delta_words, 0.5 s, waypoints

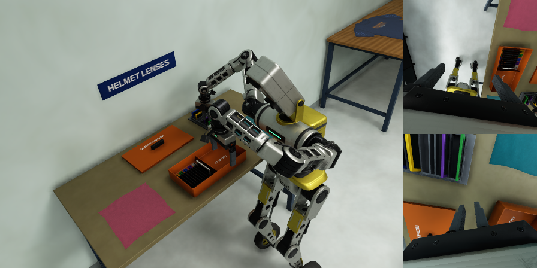R -88 1084 1572, 0 100 -1, 92 0 -39, 22. L -6 816 924, 0 100 0, -54 0 84, 110. Base. Camera 1215, -7 61 79, 99 11 0

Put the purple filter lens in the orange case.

R right 12 down 13 away 111 cw 22 L right 0 B500500500
